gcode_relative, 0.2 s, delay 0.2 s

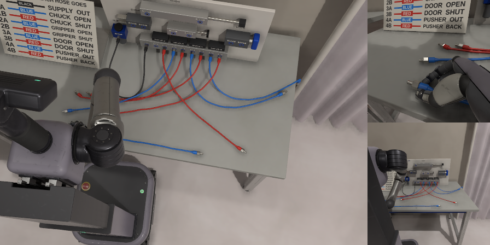R 219 105 791, 7 79 -61, 99 -12 -3, 3, tips 13 28 103, 14 50 104, 6 37 53, -9 36 47. Base. Camera -178 -425 2281, 30 4 -95, 9 -100 -2

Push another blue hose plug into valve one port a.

G91 G1 X27.1 Y-23.2 Z24.5 A1.2 B-0.7 C-6.1 S0.0
M100 (thumb) -0.2 -3.9 1.0
M100 (index) -0.2 3.3 1.2
M100 (middle) 0.0 0.1 1.9
M100 (ring) 0.0 0.0 1.1
